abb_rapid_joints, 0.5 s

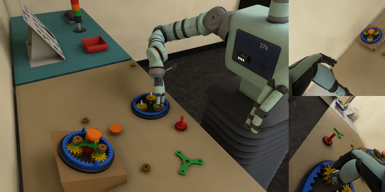R joints 38 62 -40 127 89 -70 16, 388 -143 37, 1 0 -100, 42 91 1, 11, tips 13 26 104, 18 49 105, 3 50 105. L joints 87 94 -41 109 127 -109 75, 452 332 374, 0 0 -100, -100 0 0, 81, tips 13 10 103, 18 -89 104, 3 -90 105. Torso joints 265. Base. Camera 765 490 620, -35 -72 -60, -90 44 0
T_ROB_R: MoveAbsJ [37.8,61.6,-40.2,126.8,88.7,-70.4,16.5], vmax, fine, tool0;
T_ROB_R: g_MoveTo 10.5;
T_ROB_R: Set_thumb [13.3,26.2,104.2];
T_ROB_R: Set_index [18.3,48.7,105.2];
T_ROB_R: Set_middle [3.3,50.1,105.3];
T_ROB_L: MoveAbsJ [86.7,93.8,-40.9,109.0,127.3,-108.7,74.8], vmax, fine, tool0;
T_ROB_L: g_MoveTo 80.6;
T_ROB_L: Set_thumb [12.7,10.3,103.3];
T_ROB_L: Set_index [17.8,-89.0,104.3];
T_ROB_L: Set_middle [3.4,-89.5,105.3];
Set_torso [265.1];
Set_base [0.0,0.0,0.0];

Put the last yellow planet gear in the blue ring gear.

T_ROB_R: MoveAbsJ [38.2,61.0,-41.0,125.8,89.1,-70.8,15.8], vmax, fine, tool0;
T_ROB_R: g_MoveTo 0.0;
T_ROB_R: Set_thumb [13.3,35.6,101.6];
T_ROB_R: Set_index [17.6,45.1,104.0];
T_ROB_R: Set_middle [3.5,44.5,102.9];
